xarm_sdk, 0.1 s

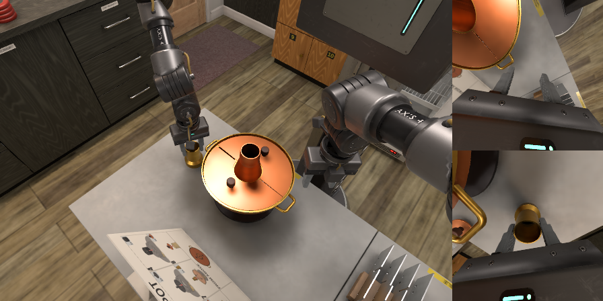R 456 -250 68, 0 0 -100, 94 -34 0, 48. L 335 127 211, 0 0 -100, -75 66 0, 54. Base. Camera 732 226 809, -39 -44 -81, -75 66 1
right.set_servo_cartesian([456.4, -250.0, 68.0, 180.0, -0.2, 69.9])
right.set_gripper_position(368)
left.set_servo_cartesian([335.5, 127.1, 211.3, 179.9, -0.1, -131.5])
left.set_gripper_position(416)
base.move(0.0, 0.0, 0.0)

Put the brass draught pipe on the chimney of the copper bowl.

right.set_servo_cartesian([456.5, -250.0, 73.8, 179.9, -0.2, 69.9])
right.set_gripper_position(278)
left.set_servo_cartesian([335.3, 127.2, 211.3, 179.9, -0.1, -131.5])
